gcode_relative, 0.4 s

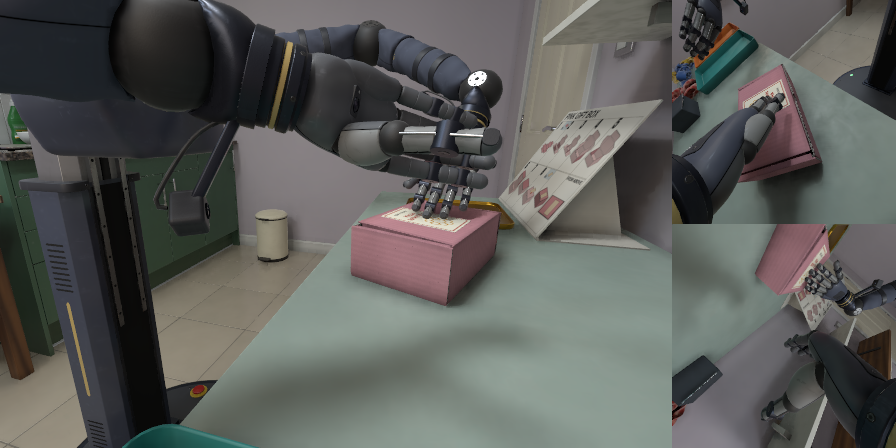R 538 -243 990, 97 -19 -13, 15 95 -26, 96, tips 15 -12 123, 21 106 124, 4 106 125, -12 107 122, -28 103 103. L 534 119 879, -10 14 -99, 28 96 10, 31, tips 55 -104 75, 27 -143 96, 5 -156 99, -18 -145 97, -40 -123 85. Base. Camera 496 -507 1011, -22 94 -27, 97 24 1

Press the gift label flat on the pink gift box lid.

T2 G91 G1 X7.9 Y19.2 Z-0.7 A0.0 B0.0 C0.0 S29.9
T2 M100 (middle) -1.0 -2.2 -2.6
